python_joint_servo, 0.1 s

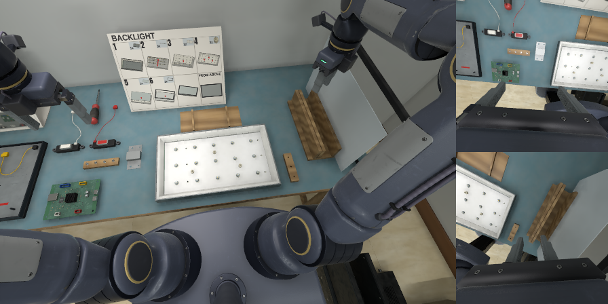R joints 2 17 -9 86 -18 75 -37, 455 -350 287, -1 0 -100, 51 -86 0, 36. L joints 2 3 -5 94 -20 81 -4, 388 339 334, 0 0 -100, 0 -100 0, 110. Torso joints 541. Base. Head -8 62. Camera 36 -9 736, 47 -7 -88, -15 -99 0
right.servo_j([0.035, 0.290, -0.163, 1.504, -0.312, 1.302, -0.649])
right.gripper.move(0.036)
left.servo_j([0.032, 0.058, -0.088, 1.645, -0.347, 1.406, -0.068])
left.gripper.move(0.110)
torso.move(0.541)
base.move(0.000, 0.000, 0.000)
head.move(-0.148, 1.079)

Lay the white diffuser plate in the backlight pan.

right.servo_j([0.076, 0.321, -0.198, 1.399, -0.285, 1.348, -0.600])
